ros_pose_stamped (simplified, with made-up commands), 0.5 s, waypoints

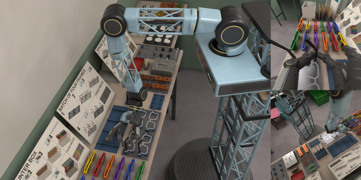R 574 121 91, 35 74 -58, 91 -41 3, 3, tips 0 -14 176, 30 95 176, 0 12 178, -30 95 176. Camera 528 1028 1390, -2 -71 -71, -99 10 -7
pose: {position: {x: 0.5744, y: 0.1214, z: 0.0906}, orientation: {x: -0.743, y: -0.485, z: -0.393, w: 0.240}}
gripper: {position: 0.0028}
thumb: {thumb_x: 0.0000, thumb_y: -0.0143, thumb_z: 0.1755}
index: {index_x: 0.0303, index_y: 0.0950, index_z: 0.1759}
middle: {middle_x: 0.0000, middle_y: 0.0118, middle_z: 0.1776}
ring: {ring_x: -0.0303, ring_y: 0.0947, ring_z: 0.1759}

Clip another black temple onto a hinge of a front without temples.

pose: {position: {x: 0.5750, y: 0.1213, z: 0.0869}, orientation: {x: -0.743, y: -0.485, z: -0.393, w: 0.240}}
gripper: {position: 0.0000}
thumb: {thumb_x: 0.0000, thumb_y: -0.0053, thumb_z: 0.1717}
index: {index_x: 0.0303, index_y: 0.0949, index_z: 0.1759}
middle: {middle_x: 0.0000, middle_y: -0.0034, middle_z: 0.1710}
ring: {ring_x: -0.0303, ring_y: 0.0951, ring_z: 0.1759}
